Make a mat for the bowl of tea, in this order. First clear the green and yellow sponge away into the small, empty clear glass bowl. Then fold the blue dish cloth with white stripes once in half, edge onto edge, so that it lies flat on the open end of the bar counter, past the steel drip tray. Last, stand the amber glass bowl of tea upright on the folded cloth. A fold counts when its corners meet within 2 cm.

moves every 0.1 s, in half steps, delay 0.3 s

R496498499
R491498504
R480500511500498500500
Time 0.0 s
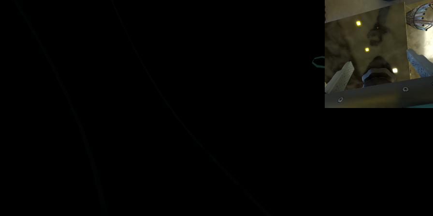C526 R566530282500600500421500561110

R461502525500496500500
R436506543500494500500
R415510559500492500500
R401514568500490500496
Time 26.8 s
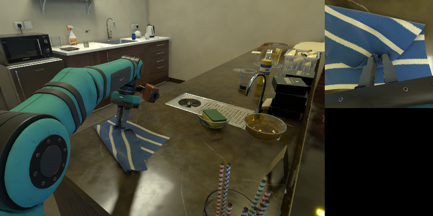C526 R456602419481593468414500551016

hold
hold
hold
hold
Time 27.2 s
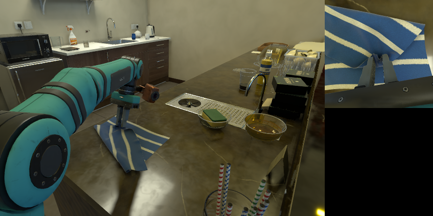C526 R456602419481593468414500551016

R506496509
R513494522
R523488538502500500500
R529476545505504497509
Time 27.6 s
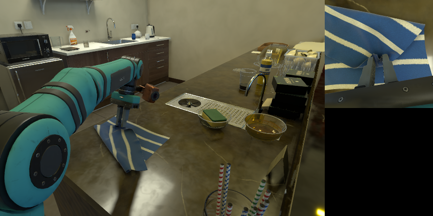C526 R456602419481593468414500551016

R525446537513510493500
R521422520520520487508
R516422490519530485500
R519440465518538488500
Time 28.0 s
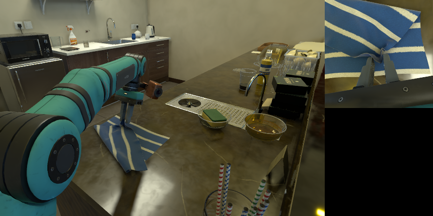C526 R460600425481593469415500552025

R520470446512542491500
R522484435508544492500
R521492430506546492500
R520494428505546493500
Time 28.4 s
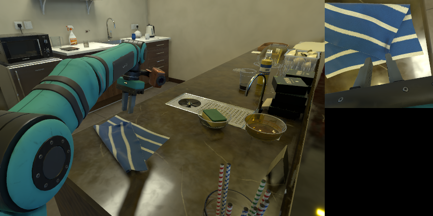C526 R463588424485597482425500567028

R520494428505546495500
R522496427505546493500
R524496427503546493500
R522496427503544493500
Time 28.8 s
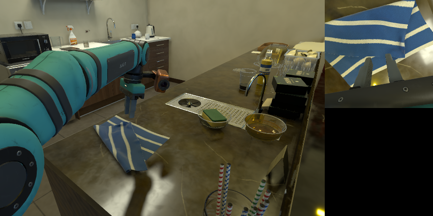C526 R467587412485598490447500585028

R522496427503544493500
R522496427502544491500
R524496425500546492500
R524494425500546492500
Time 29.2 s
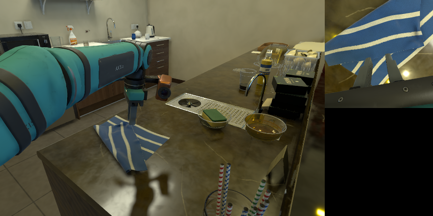C526 R471587400487599496472500596028

R524496425500546492500
R522496425498546492500
R524496427498546492500
R524496427498546492500
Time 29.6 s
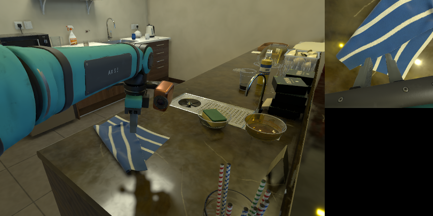C526 R475587388491600500500500600028

R524504425498544492500
R522518425496544493500
R520542434497538495500
R517564447497532495500
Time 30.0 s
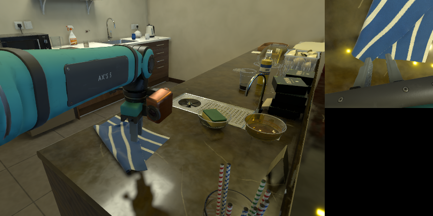C526 R479587375496600502528500596028

R511564467497520497500
R504550483
R501526494
hold
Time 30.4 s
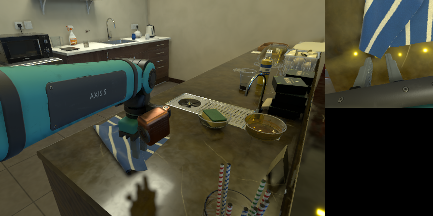C526 R482595364499600501549500587028

hold
hold
R502506502502498500500
R503516505
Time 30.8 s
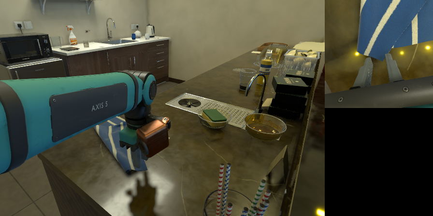C526 R483600363500600500551500586028

R503522505500496500500
R503524503
R502520502
R502518500
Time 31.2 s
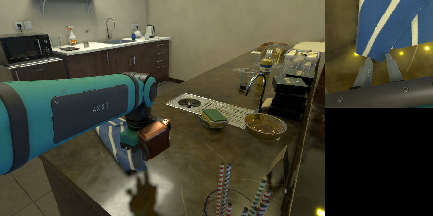C526 R483602364500600500550500587028

R500510498
R500504498502500500497
R500502498500500500495
R500502498500500500500
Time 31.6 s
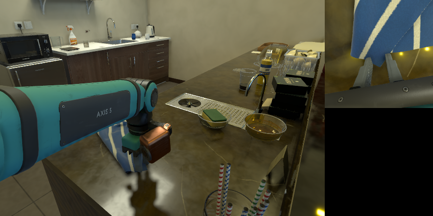C526 R483606365500600500549500587027

R500502498500500500495
hold
R500502498500500500495
hold
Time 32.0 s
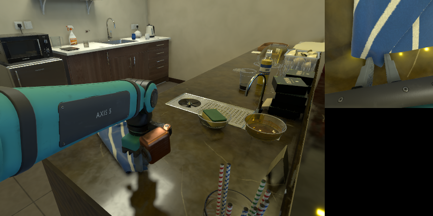C526 R483606365500600501549499587018

R500502498498500500496
hold
R500502498500500500497
hold
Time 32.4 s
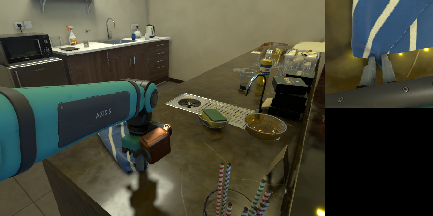C526 R483606365500600501549499587008

R499502496500500500497
hold
R500502498
R500502498500500500505
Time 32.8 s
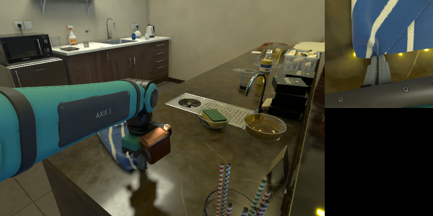C526 R483606365500600501549499587002

hold
hold
hold
hold
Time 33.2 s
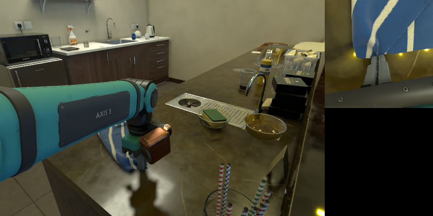C526 R483606365500600501549499587002

R502494502498498498500
R504482507498494498500
R509460521500488500500
R513440532500482500500
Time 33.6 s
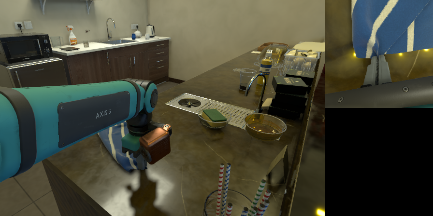C526 R483606365500600501549499587002

R519430545500476500500
R525432556500470500500
R529442565500466500500
R533454572502462500500
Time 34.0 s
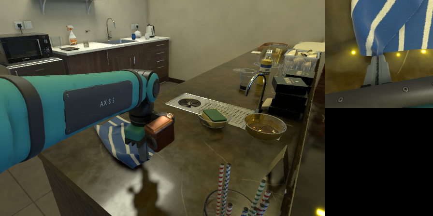C526 R485599369500600500542500591002

R533474572502460500500
R533492570502460500500
R528508561500464500500
R524516552500468500500
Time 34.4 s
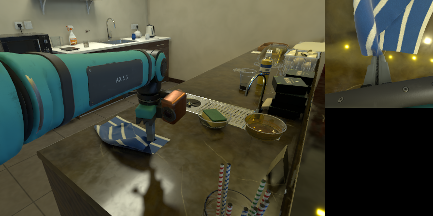C526 R490589381500600500522500597002

R519516537502476500500
R514510524502484500500
R507504511502492500500
hold
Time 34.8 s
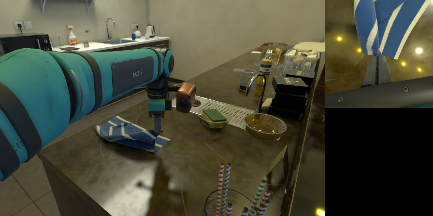C526 R495591391500600500501500600002

hold
hold
R504504501500496500490
R510512508500494500500
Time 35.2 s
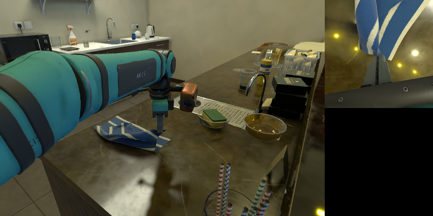C526 R496592394500600500496500600002

R519526520500490500500
R525536529500488500500
R525544529500486500500
R521544522500486500500
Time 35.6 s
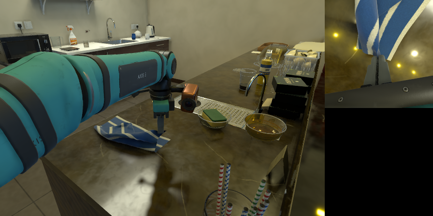C526 R497594395500600500494500600002

R515536513502490500500
R510526506502494500526
R507514503502496500500
hold
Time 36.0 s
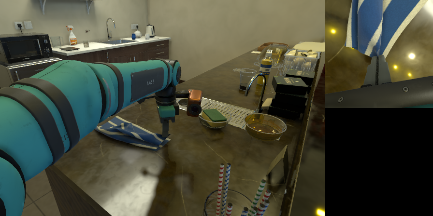C526 R501601400500600500486500599002

R502500498
hold
hold
R499486496
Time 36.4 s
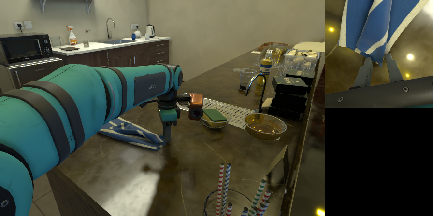C526 R502604401500600501483499599028

R499470496
R498440498
R496418501500496500500
R480414511500484500500
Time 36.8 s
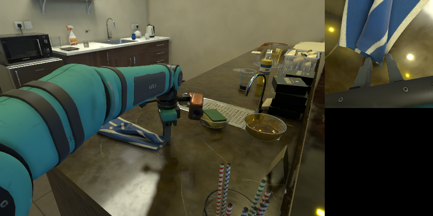C526 R502604401500600501483499599028

R464426521500472500500
R449452530500462500500
R445474535500458500503
R445490535500456500500
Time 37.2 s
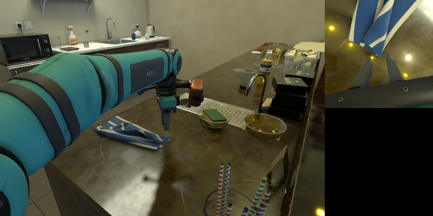C526 R500591402500600501478499598028

R443494536500456500500
R444496533500456500500
R444496533500456500500
R445496535500456502500
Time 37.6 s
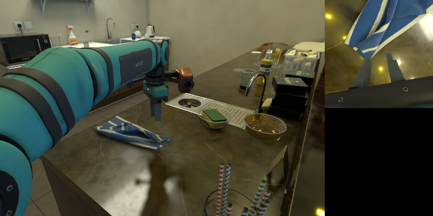C526 R491586408501600500454500589031

R443496536500456502500
R445496535500456502500
R444496533502456500503
R444496533502458500500
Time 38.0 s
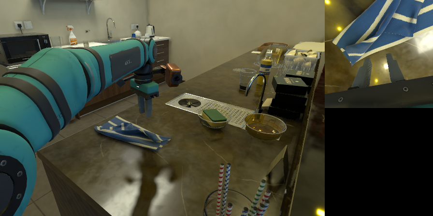C526 R481586415500600500432500573031

R444500533502458500500
R448508532500460500500
R455518529500464502500
R468522520500474502500
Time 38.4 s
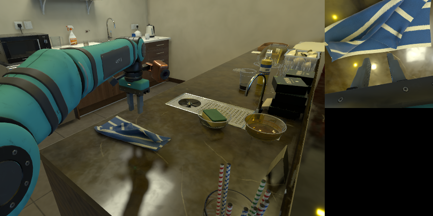C526 R471586421501600500415500553034

R480522511500484502500
R492516502
hold
hold
